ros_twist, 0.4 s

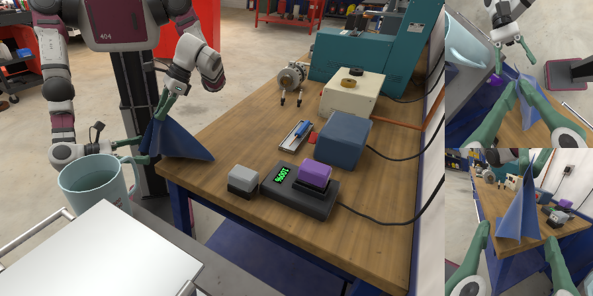R 451 43 972, -22 96 -19, 97 23 0, 100. L 426 112 1074, 13 -51 -85, -98 -18 -4, 2. Camera 1132 156 1453, -79 16 -59, 20 98 0

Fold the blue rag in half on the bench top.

right_twist: {linear: {x: -0.007, y: 0.029, z: -0.004}, angular: {x: 0.00, y: 0.00, z: 0.00}}
right_gripper: {position: 0.100}
left_twist: {linear: {x: 0.000, y: 0.000, z: 0.000}, angular: {x: 0.00, y: 0.00, z: 0.00}}
left_gripper: {position: 0.000}
